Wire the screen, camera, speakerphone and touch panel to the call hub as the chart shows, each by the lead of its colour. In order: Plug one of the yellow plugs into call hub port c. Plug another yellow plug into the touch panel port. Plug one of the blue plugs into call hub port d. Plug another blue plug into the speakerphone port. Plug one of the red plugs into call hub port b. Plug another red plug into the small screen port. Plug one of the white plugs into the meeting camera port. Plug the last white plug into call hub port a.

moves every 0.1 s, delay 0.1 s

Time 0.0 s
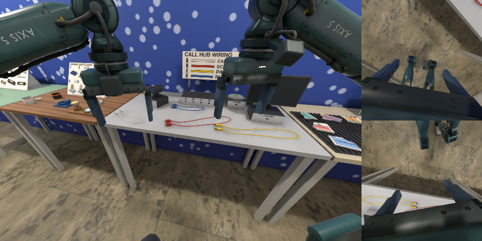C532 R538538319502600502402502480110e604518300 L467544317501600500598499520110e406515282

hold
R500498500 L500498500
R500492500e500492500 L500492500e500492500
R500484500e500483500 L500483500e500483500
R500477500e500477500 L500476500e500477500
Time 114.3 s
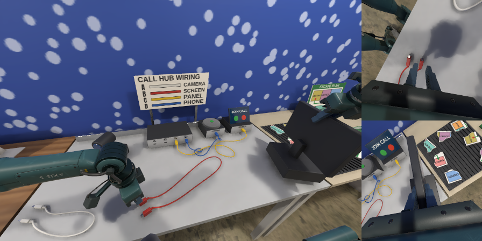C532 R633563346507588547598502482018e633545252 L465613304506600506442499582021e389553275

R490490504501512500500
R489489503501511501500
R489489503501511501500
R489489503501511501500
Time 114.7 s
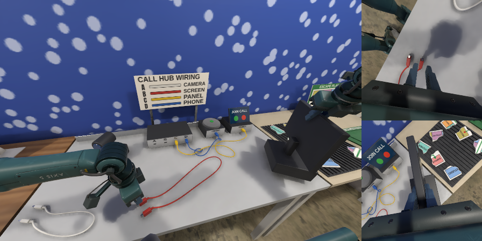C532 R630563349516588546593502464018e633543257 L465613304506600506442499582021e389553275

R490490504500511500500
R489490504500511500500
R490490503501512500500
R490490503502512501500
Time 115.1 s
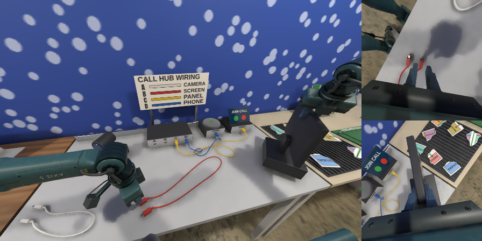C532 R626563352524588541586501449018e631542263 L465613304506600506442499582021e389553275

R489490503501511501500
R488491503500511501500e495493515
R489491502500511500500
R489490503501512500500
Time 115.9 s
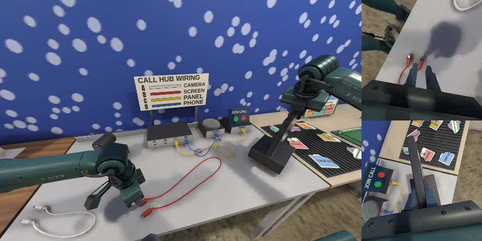C532 R618564356537588531562501421018e626540277 L465614303506600506442499582021e390554275

R489490503501511499500
R489490503501512500500
R488490504501512501500
R487490504501511501500
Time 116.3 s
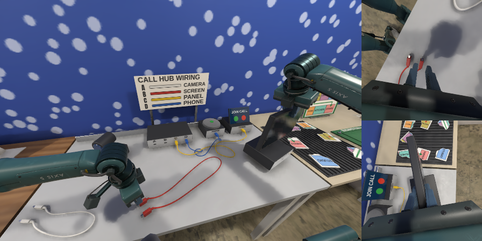C532 R615563359543587523547501412018e623538283 L465613303506600506442499582021e389553275

R487490503501511500500
R487490503501512500500
R487492505501512500500
R486495507501511500500
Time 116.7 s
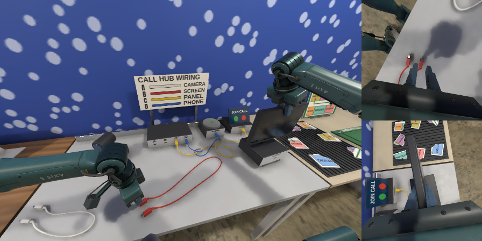C532 R610563361546588515530501405018e618536290 L465614304506600506442499582021e390553275

R488498509502507500500
R490500510501503500500
R493500508501501500500
R494498504
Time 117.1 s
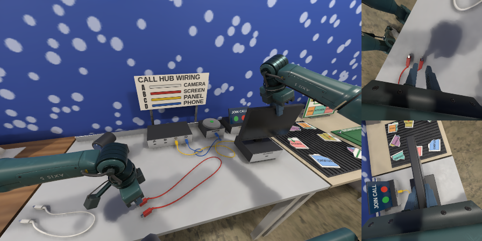C532 R606565366547588511519502402018e613536296 L465614303506600506442499582021e390553275

hold
R496491498
hold
hold
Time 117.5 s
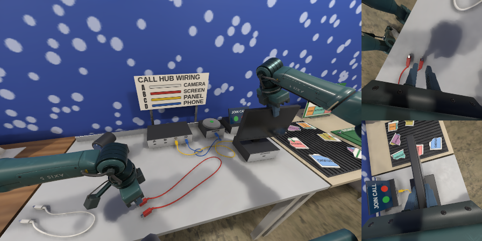C532 R605567367547588510518502402018e612537298 L465614303507600506442499582021e390553275

R498490499501501500500
hold
R497490499
R496491501
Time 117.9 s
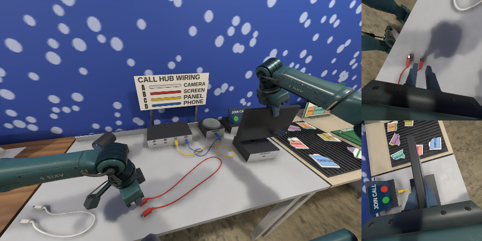C532 R606567368547588510517502402018e611537298 L465614303507600506442499582021e390553275

R496492503
R497492504
R497492504
R497491503
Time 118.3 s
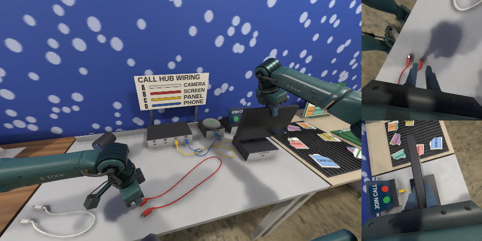C532 R605568369547588510517502402018e610536299 L465614303507600506442499582021e390553275

R496492502
R496492501
R496493500
R497495499
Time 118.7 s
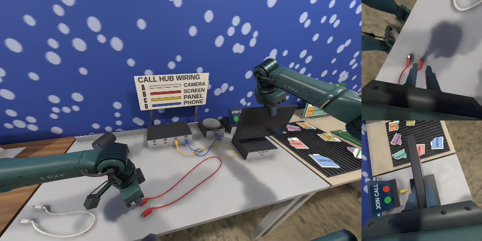C532 R605568371548587510517501401018e609536300 L465614304507600506442499582021e390553275

R497496499 L499500499
R498497499
hold
R498499500
hold
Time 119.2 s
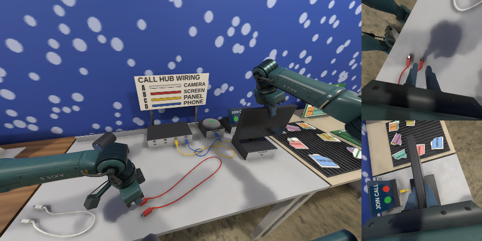C532 R605568371548587510517502401018e609537301 L465614304507600506442499582021e390554275

R497500500
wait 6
R498493499
hold
hold
R497493499501500500500
R498492498
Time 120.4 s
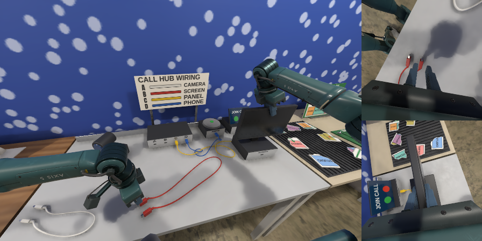C532 R605568371548587510517502402018e609537300 L465614304507600506442499582021e390553275

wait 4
R497491498
hold
hold
hold
R499498498500500500528
hold
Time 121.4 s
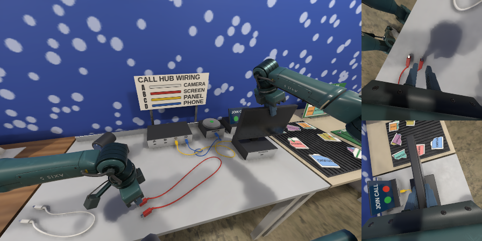C532 R605568371548587510517502401018e609537300 L465614304507600506442499582021e390553275

hold
hold
R501504500
hold
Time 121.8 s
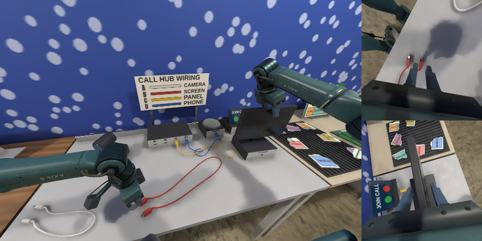C532 R605568371548587510517502401046e609537301 L465614304507600506442499582021e390554275

hold
hold
hold
hold
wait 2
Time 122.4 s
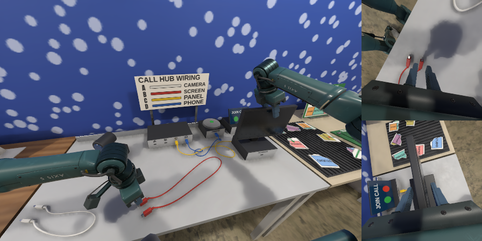C532 R605568371548587510517502401046e609537301 L465614304507600506442499582021e390554276

R497499500 L500503500
R493495500 L499506499
R488485500 L499510499
R485475498e493483503 L498513499
R486473497 L498515500
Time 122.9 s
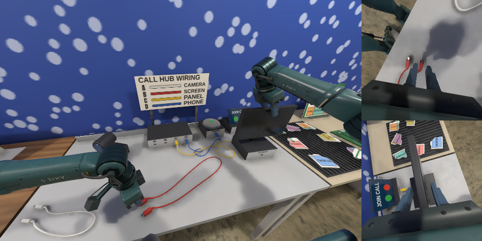C532 R603565371548587510517502401046e608536302 L465616304507600506442499582021e390555275

R489476497e494480501 L499515500
R492484499 L500513500
R495489500 L501511499
R497495500e497494500 L501508499
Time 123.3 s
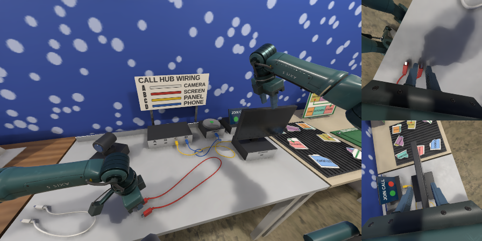C532 R598556370548587510517502402046e606529302 L464623304507600506442499582021e390558275

L501505500
L500502500
L500501500
hold
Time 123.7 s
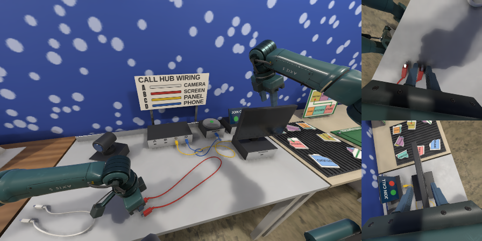C532 R597554370548587510517502401046e605526303 L465624303507600506442499582021e390559275

hold
L500500500500500500479
hold
hold
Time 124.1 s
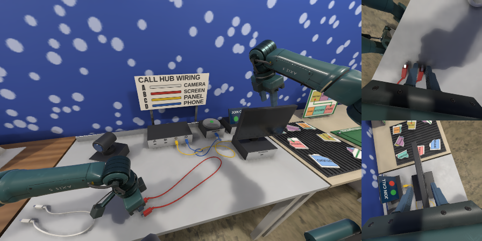C532 R597554370548587510517502401046e605526302 L465625303507600506442499582016e390559275

hold
hold
hold
R494499496501496501500 L500489500
R488499492502492503500e510494490 L500479501500501500500
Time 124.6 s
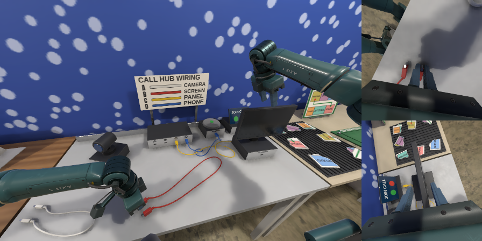C532 R597554370548587510517502401046e605526302 L465625303507600506442499582010e390559275

R480499487503488504500e514490485 L501470504503504499500
R474499483503485505500 L502467508506508499500
R471499482503483506500 L504474511507512498500
R471499482504483506500 L506483513508514498500
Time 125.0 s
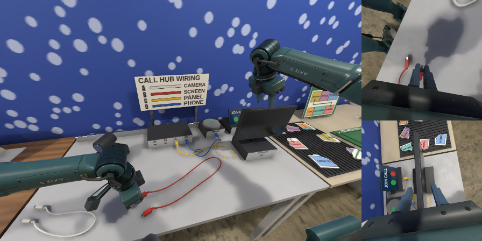C532 R589555365541589521533507406046e610525297 L465614305508599510447495585010e389554275

R471498482504483506500 L507489514510514498500
R470498481504483506500e510501487 L507490514510514497500
R470499482503483506500 L507491514510515497500
R470500483503483506500 L507492513510515497500
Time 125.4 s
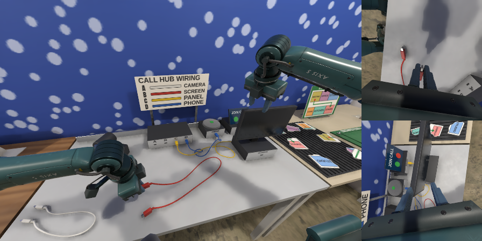C532 R577553357526590535554516418046e615526292 L468608310515597521465485593010e388552274

R469503483503483506500 L507493513510515498500
R469506484503483506500 L507495513510514498500
R469507485504483506500 L507495513510514497500e496498496
R469509487504482506484 L507495513510515497500
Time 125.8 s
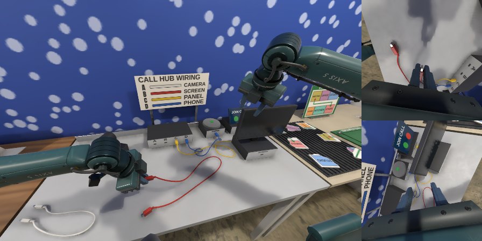C532 R564554350509589544571525434046e618528288 L471604316523592530485472595010e387551273

R468510487504482506500 L507495512510515497500
R468511487503483506500 L507495512510514497500
R468511487503483506500e503503497 L507495512510514497500
R467511488504483506500 L508494513509515498500
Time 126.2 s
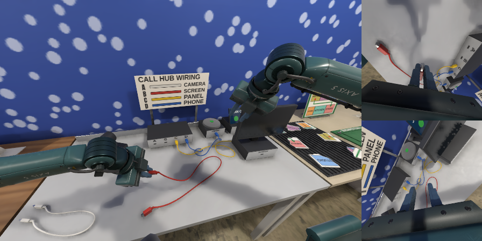C532 R551558344490587549583535456030e620530286 L474602321534586537504459591010e386551271

R468512488504483506500 L508495512509515498500
R468513487504483506500 L507495511510514497500
R468512485504483506500 L507494511510514497500
R468511484504483506500 L507494512510514497500
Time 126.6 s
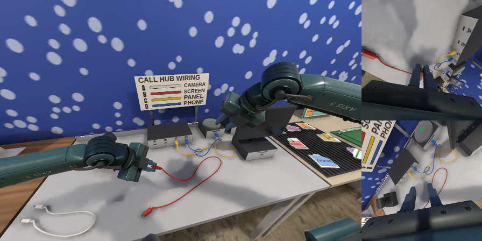C532 R538564339471582549588544480030e621533286 L477601325546579540521446582010e385552270

R469511486504483506500 L507494512510515498500
R469512487504482506500 L506494511510515498500
R469511487503482506500e497502505 L506494510509514497500
R468511487503483506500 L507494510509514497500
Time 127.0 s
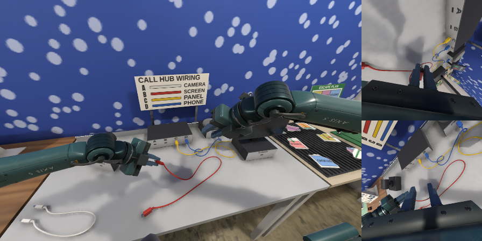C532 R525569333452576544586551505030e621536287 L480598330557572540535435567010e385553270

R466513486504483506500 L507494511510515497500
R464518487504483505500 L507494511510515498500
R461523494503486504500 L507494511510515498500
R460528501502490504500 L507495510510514497500
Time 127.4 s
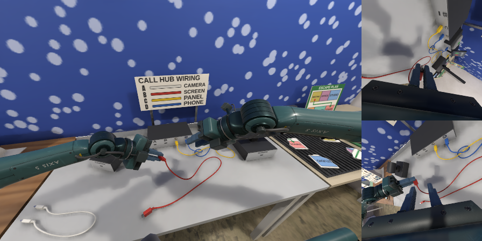C532 R510575327436570533577557528030e617538293 L482596335568564536545425549010e386555271

R465529506e473510527 L506496510509513497500
R473525508 L505496508507511498500
R482518508 L504497505505508499500
R488512507 L502498503504505500500
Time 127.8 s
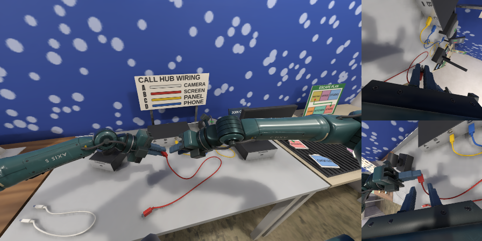C532 R496586329431567529572559536030e606542304 L485594339576557530549418530010e388559272

R495506504 L501499501502503500500
hold
R500500500
hold
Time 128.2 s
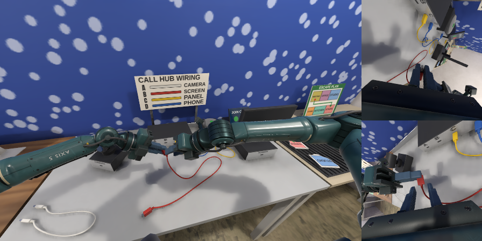C532 R493589331431567529572559536030e603544306 L485593339578556528550417525010e389560273

hold
R498502502
R495504503
R491507504
R490508505
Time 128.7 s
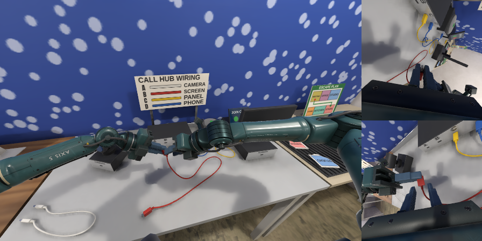C532 R492590332431567529572559536030e602544307 L485593339578556528551417525010e389560273

R490508504
R492508504
R494506502
R497504502
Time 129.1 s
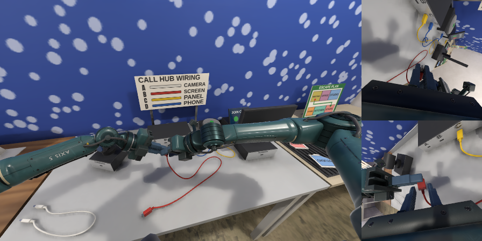C532 R488594333431567529572559536030e598546310 L485593339578556528551417525010e389560273

R498501501
hold
hold
hold
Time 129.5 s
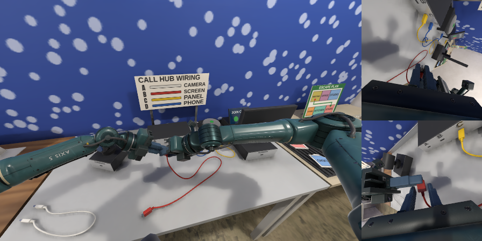C532 R487594334431567529572559536030e597547311 L485593339578556528551417525010e389560273

R500500500500500500470
hold
hold
hold
hold
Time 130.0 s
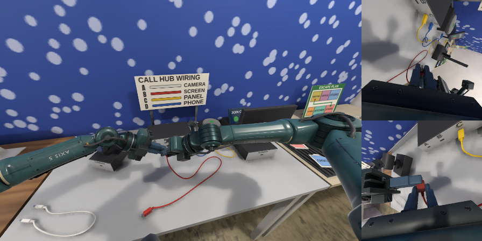C532 R487595334431567529572559536019e597547311 L485593339578556528551417525010e389560273

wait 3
L500500501500500500514
L500500501500500500511
hold
hold
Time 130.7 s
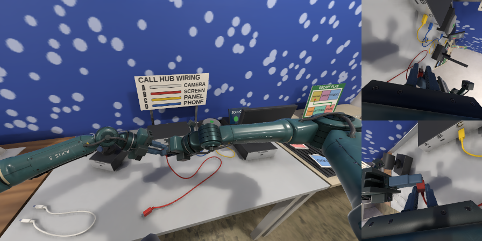C532 R486594334431567529572559536018e597547311 L485593340578556528551417525021e389560273

hold
hold
L492494496
L484487492500499500500
L476483488498495501500
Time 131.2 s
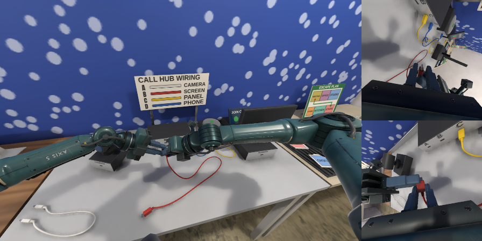C532 R486595334431567529572559536018e597547310 L483591338578556528550417525021e388560272

L475483486494491502500
L480489485491488502500e484479483
L487496486490486502500
L492501486490485502500
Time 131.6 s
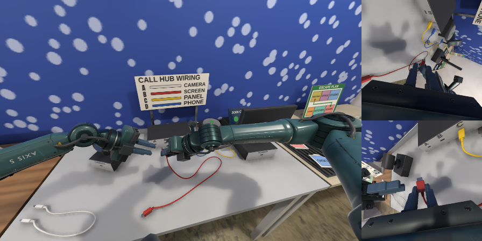C532 R487595334431567529572559536018e597547311 L474586333572561533548422539021e381553265

L494502486490484503500
R500502503501500498500 L495503487489484503500
R500505506502501496500 L496504488489484503500
R499508510502503494500 L496504487489485502500
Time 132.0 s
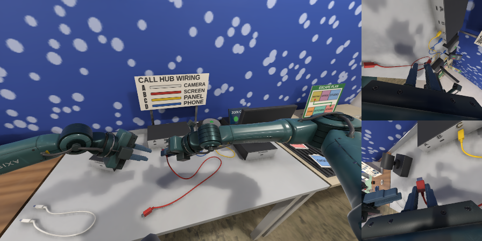C532 R486595335433568529573557536018e596547311 L472587327561569539539431561021e378548262

R499510512503504492500e486496508 L496504486489485502500
R500511513503504491500 L496503486490484503500
R501511513503503491500 L497502486490484503500
R501512513503503492500 L498503486489484503500
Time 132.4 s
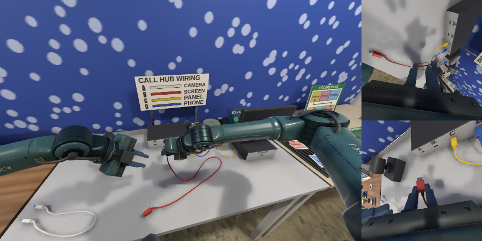C532 R486600340442574535581547534018e591546314 L470589322549577541526442578021e378545262

R500510514503504492500 L498504486489484503500
R499510514503504491500 L497504485490485502500
R499510514503504491500 L496504485490485502500e504492505
R499510514503503491500e481496507 L496503485489484503500
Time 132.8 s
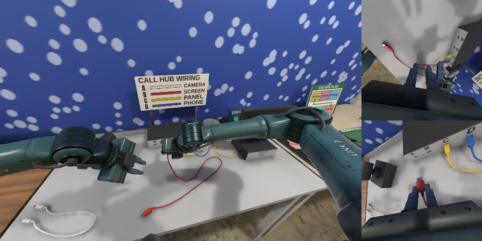C532 R486604346454579541588535532018e584546317 L469590316537584538508456589021e380543264

R499510514503503492500 L496503486489484503500
R499509514503504492500 L496503486489485503500
R499510513503504491500 L496504486490485503500
R499510513504504491500 L497504486490485503500
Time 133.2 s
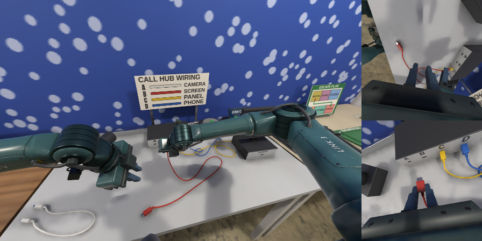C532 R486608351466582547593523528018e577545319 L467590310525591532489470595021e382539267

R500511514504503492500 L497503485489484502500
R500512515503503492500 L497503485489484502500
R500513517503504492500 L497503485490485503500
R498515519502503492500 L497503485490485503500
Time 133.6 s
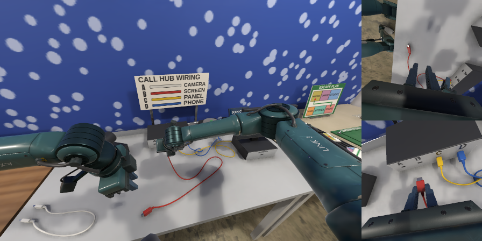C532 R486612358479583552596509524018e568545321 L466592304516596522468484593021e385538270

R497516520502502494500 L497502484490485503500
R496514519501502497500e483504501 L498502486490486502500
R497511516501501499500 L498501488492488502500
R498507512 L498501491494492502500
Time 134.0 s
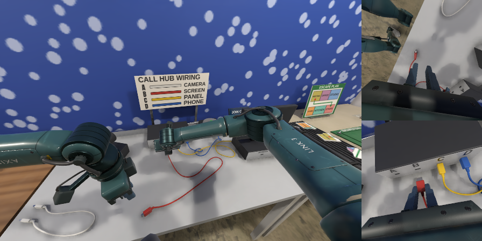C532 R485618366487583554598502521018e560548322 L465593298509599511449495586021e387537273

R499506507 L499501494496495501500
R499502504 L500501497
hold
L500500500500500500500
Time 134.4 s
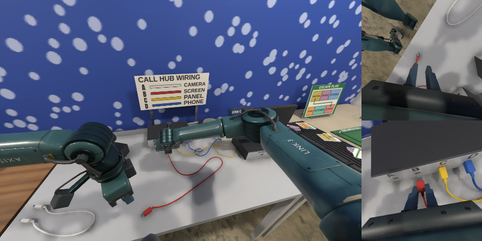C532 R484620369487583555598502521018e558549322 L465593296507600507443498582021e387536273

R500500500
L500500500
R499500501
R498499502
R498498502
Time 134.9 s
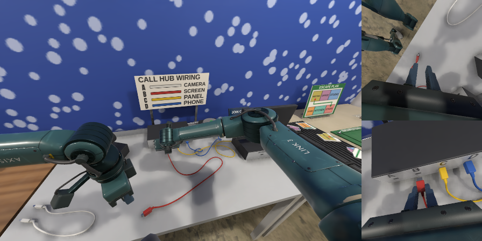C532 R484620369487583555598502521018e558549322 L465593296507600507443498582021e387536273

R498498502
R499498502
R499499502
R500500502
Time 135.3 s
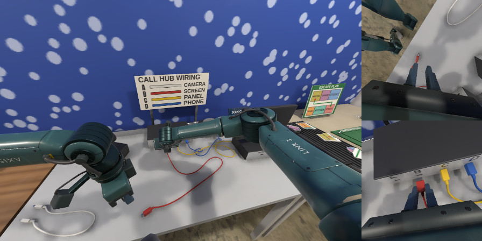C532 R483620370487583555598502521018e557549322 L465593296507600507443498582021e387536273

R500500502
R500500503
hold
R500500502
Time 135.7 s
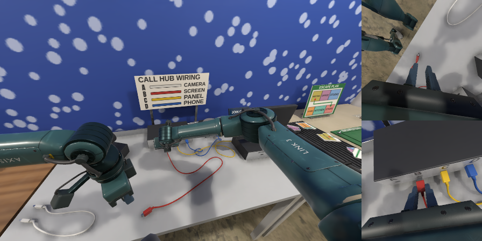C532 R483620371487583555598502521018e557549322 L465593296507600507443498582021e387536273

R499500502
R499500502
R499500502
R500499503
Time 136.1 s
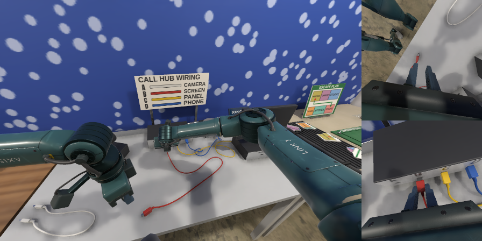C532 R483620371487583554598502521018e556549322 L465593296507600507443498582021e387536273

R500499503
R500500504
R499500504
R499500504
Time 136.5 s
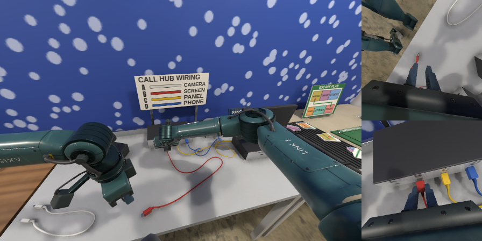C532 R483620372487583554598502521018e556549322 L465593296507600507443498582021e387537273

R498500505
R498500505
R499500505
R499500506
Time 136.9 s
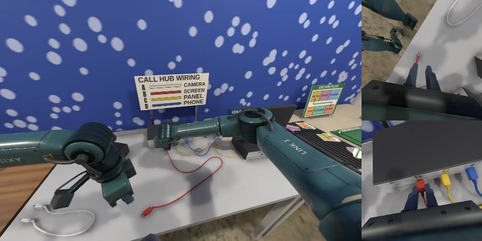C532 R483620373487583554598501521018e555550322 L465593296507600507443498582021e387537274

R498500507
hold
hold
hold
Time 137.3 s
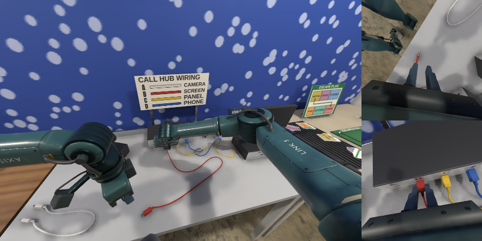C532 R483620374487583554598501521018e555550322 L465593296507600507443498582021e387537273

R499499502
R499499501
hold
R500499500
R500499499
hold
